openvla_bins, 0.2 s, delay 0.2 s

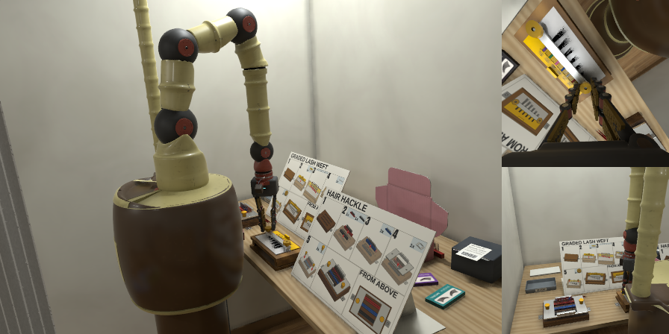R 63 211 1466, 9 96 25, -97 3 24, 23. Base. Camera 662, -9 -96 -25

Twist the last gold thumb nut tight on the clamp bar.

128 128 128 136 215 150 0 128 128 128
